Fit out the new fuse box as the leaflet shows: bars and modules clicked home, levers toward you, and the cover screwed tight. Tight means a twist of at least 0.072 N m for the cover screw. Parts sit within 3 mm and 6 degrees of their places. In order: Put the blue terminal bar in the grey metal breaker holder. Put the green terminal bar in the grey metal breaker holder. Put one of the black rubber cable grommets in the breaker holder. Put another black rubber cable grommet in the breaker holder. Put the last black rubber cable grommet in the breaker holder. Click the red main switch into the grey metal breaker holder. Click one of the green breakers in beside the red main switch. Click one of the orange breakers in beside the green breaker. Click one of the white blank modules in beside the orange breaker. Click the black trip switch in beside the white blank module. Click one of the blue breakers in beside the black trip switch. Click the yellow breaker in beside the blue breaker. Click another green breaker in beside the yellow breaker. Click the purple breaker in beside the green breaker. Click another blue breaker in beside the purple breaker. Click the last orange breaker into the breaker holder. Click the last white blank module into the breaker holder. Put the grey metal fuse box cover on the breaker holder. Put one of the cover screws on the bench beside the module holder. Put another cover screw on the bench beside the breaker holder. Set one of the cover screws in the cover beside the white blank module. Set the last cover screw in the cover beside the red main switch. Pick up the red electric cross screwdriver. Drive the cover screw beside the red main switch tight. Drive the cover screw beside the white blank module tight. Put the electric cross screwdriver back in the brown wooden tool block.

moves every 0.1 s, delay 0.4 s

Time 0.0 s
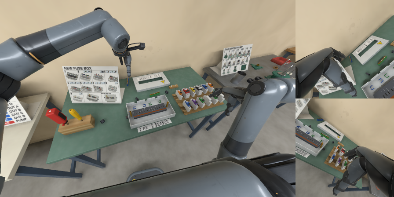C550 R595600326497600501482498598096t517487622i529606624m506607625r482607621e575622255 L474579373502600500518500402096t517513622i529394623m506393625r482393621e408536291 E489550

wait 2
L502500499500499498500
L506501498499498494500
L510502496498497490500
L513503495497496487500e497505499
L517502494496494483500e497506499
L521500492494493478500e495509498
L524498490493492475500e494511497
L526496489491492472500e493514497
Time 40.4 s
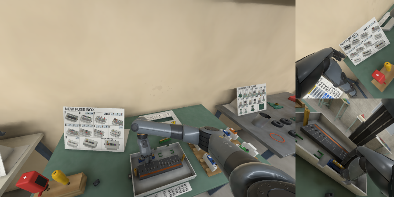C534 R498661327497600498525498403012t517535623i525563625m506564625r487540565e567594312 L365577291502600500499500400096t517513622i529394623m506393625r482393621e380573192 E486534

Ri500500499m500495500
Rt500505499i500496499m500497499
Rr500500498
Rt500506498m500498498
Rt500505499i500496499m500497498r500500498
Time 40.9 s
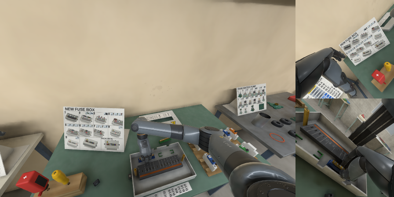C534 R498661327497600498525499403007t517533623i524558625m506557625r487540567e567594312 L365577291502600500499500400096t517513622i529394623m506393625r482393621e380573192 E486534

hold
R500503501r500500499
R500504501
R500505501
R500506501
R500506501
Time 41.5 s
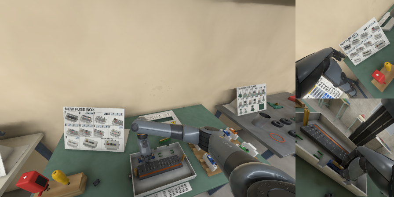C534 R498662327498600497525498403005t517535623i524557625m506557624r487540565e567594312 L365577291502600500499500400096t517513622i529394623m506393625r482393621e380573192 E486534

R500507501
R500508501
R500509501
hold
hold
R500509502
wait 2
R500507502
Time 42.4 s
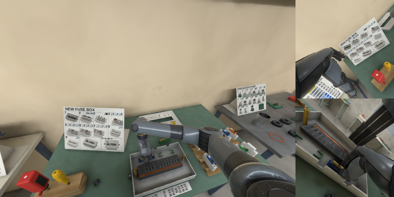C534 R498662328497600498525498403005t517535623i524557625m506556623r487540564e566594312 L365577291502600500499500400096t517513622i529394623m506393625r482393621e380573192 E486534

R500505502
R500504502
R500502502
R500500501
R500499501
R500498501
R500496501i500495499m500496499
Rt501505499
Rt501506498i500495498m500494498r500500499
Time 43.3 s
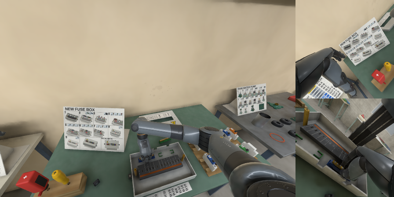C534 R499661327498600497525498403005t517535623i524557625m506556624r487540564e567594311 L365577291502600500499500400096t517513622i529394623m506393625r482393621e380573192 E486534

Rt501508498i499493498
Rt501509497i499493497m500494497
Rt501510497m500493497r500500499
Rt501510497i499492497
R500498500t501511496m500492496
R500493501t501512496i499491497r500501499
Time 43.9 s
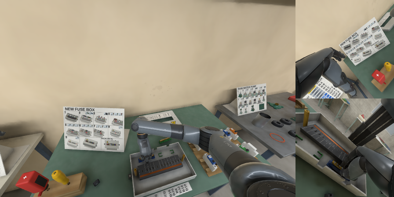C535 R499661327498600498525498403003t517536623i524556625m506555624r487540563e567594311 L365577291502600500499500400096t517513622i529394623m506393625r482393621e380573191 E486534

R501488501t502513496m500491496
R501486501m500495498
R501487500t501508498m500497499e503492504
R501492500t501509496i499493497m500496498r500500499
R500497500t500498502i500499501m500501502r500499505
Rt500499502
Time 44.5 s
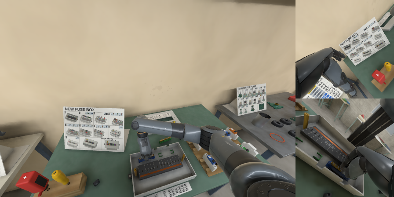C534 R499657327497600498525499403000t517542621i524552624m506550622r487541562e568593312 L365577291502600500499500400096t517513622i529394623m506393625r482393621e380573191 E486534

Rt500499502
R501500501t500496500i500503499m500505500
R504498504500499500500t500490500i501509499m500511500
R509495510t500486500m500515500e503490505
R515492519500499499500i501512500e504481508
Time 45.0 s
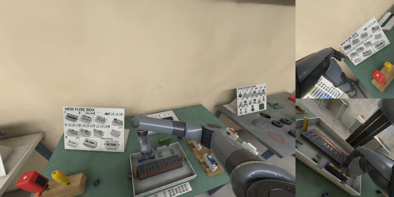C535 R499654327498600498525498403000t517541623i524553625m506551625r487540566e569591313 L365577291502600500499500400096t517513622i529394623m506393625r482393621e380573191 E486534

R521489527500498499500t500493500e505479508
R527489531500497499500e506476508
R532492533501497499500m500501500e507479506
R535496532501497499500e508487503
R537501529500497500500e508494500
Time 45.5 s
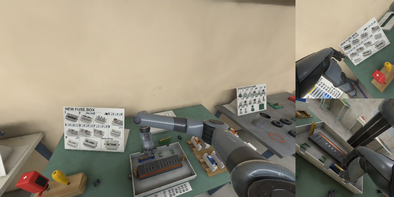C534 R505651335498600498527498404022t517527623i525566624m506567625r487540567e570585315 L365577291502600500499500400096t517513622i529394623m506393625r482393621e381573191 E486534

R537503529500497500500e507496499
R536504528e505496500
R530508522500498499500
R522511516
R511516509501499500500
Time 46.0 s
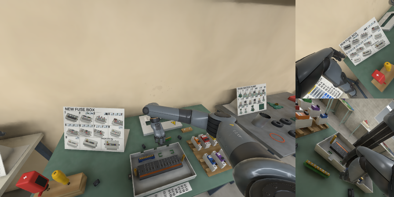C534 R523650352499600498532498405025t517526623i525567624m506568625r487540567e574578317 L365577291502600500499500400096t517513622i529394623m506393625r482393621e380573191 E486534

R504519503501499500500
R501520500
R500519500
R500514500
R500509500
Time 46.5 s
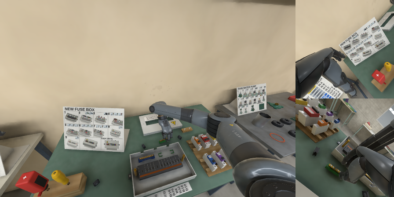C535 R533657359499600498535498406025t517526623i525567624m506568625r487540567e573580316 L365576291502600500499500400096t517513622i529394623m506393625r482393621e380573191 E486534

hold
hold
hold
hold
Rt500503500i500498500m500497500
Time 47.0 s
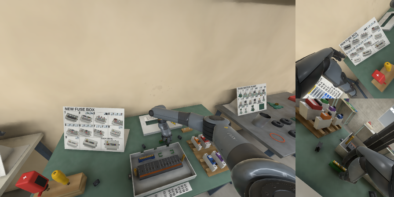C535 R533663359500600498535498406025t517526623i525567624m506568625r487540567e570583316 L365576291502600500499500400096t517513622i529394623m506393625r482393621e380573191 E486534

Rt500505500i500496500m500495500
Ri500496500m500495500
Rt500504500i500496500m500495500
Rt500504500i500496500m500495500
Ri500496500m500495500
Rt500504500i500495500m500495500
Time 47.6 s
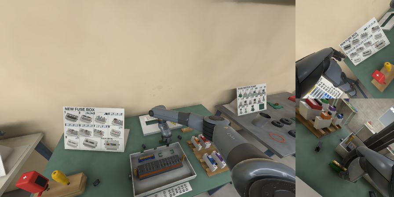C535 R533663359500600498535499406017t517530623i525564624m506563625r487540567e570583316 L365576291502600500499500400096t517513622i529394623m506393625r482393621e380573191 E486534

Rt500499500i500495500m500500499
Ri500495500
Rt501508498i500498499m500496498r500500499
R500501500m500495499r500500498
hold
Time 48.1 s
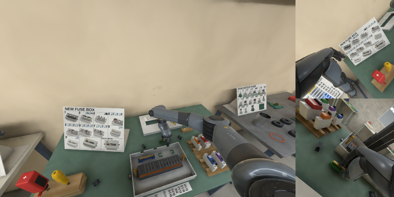C534 R533663359500600498535499406009t517533624i525559625m506558625r487540567e570583316 L365576291502600500499500400096t517513622i529394623m506393625r482393621e380573191 E486534

Ri500498499r500500498
R500500499
R500495500
R500488500
R500478500i500497500m500496499
R500472498t500506498i500497499r500500499
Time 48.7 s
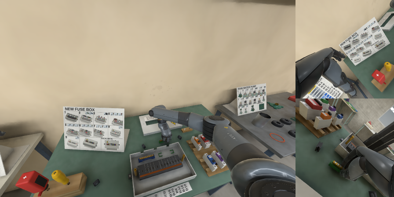C534 R533663359500600498535499406007t517534624i524558624m506557624r487540564e571583316 L365577291502600500499500400096t517513622i529394623m506393625r482393621e380573191 E486534

R500472495500501500500t500507498i500496499m500495498e513484501
R500476490t500509498i500495499m500495498e514481501
R499484481500503500500t501510497i500495498r500501499e518482498
R499493471500504500500t501511496i500494498m500494497e522489493
R498498465500505500500t501513496m500493497r500500499e524494490
